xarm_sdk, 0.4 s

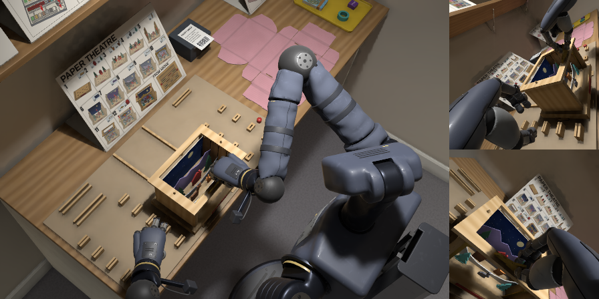R 400 6 1015, 24 -21 -95, 97 5 24, 0, tips 15 39 125, 24 55 125, 6 54 125, -10 42 57, -22 41 52. L 418 243 1013, 26 -36 -90, -53 72 -44, 31, tips 15 -23 124, 24 -70 125, 6 -69 125, -10 -40 66, -21 -39 60. Base. Camera 83 539 2194, 27 -45 -85, -80 -60 7
right.set_servo_cartesian([399.8, 6.1, 1015.2, 165.9, 12.3, 89.6])
right.set_gripper_position(2)
right.move_thumb(15.3, 39.2, 124.6)
right.move_index(23.6, 54.7, 125.2)
right.move_middle(5.8, 54.1, 125.4)
right.move_ring(-10.4, 41.8, 57.3)
right.move_little(-21.7, 41.1, 52.2)
left.set_servo_cartesian([418.2, 243.3, 1012.9, -153.7, -0.1, -143.8])
left.set_gripper_position(277)
left.move_thumb(15.0, -23.4, 124.2)
left.move_index(24.0, -70.0, 125.2)
left.move_middle(6.4, -69.5, 125.3)
left.move_ring(-9.7, -39.9, 65.8)
left.move_little(-21.1, -38.8, 59.7)
base.move(0.0, 0.0, 0.0)

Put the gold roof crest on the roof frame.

right.set_servo_cartesian([406.6, 6.3, 1014.3, 175.7, 10.0, 92.0])
right.set_gripper_position(0)
right.move_thumb(14.5, 47.3, 122.5)
right.move_index(22.9, 50.7, 124.4)
right.move_middle(5.6, 50.6, 123.9)
right.move_ring(-10.5, 41.8, 57.0)
right.move_little(-21.0, 40.3, 53.0)
left.set_servo_cartesian([417.8, 242.8, 1013.2, -153.7, -0.1, -143.9])
left.set_gripper_position(279)
left.move_thumb(15.1, -23.3, 124.2)
left.move_index(23.9, -70.0, 125.1)
left.move_middle(6.4, -69.7, 125.0)
left.move_ring(-9.7, -39.9, 65.7)
left.move_little(-20.9, -38.8, 59.8)
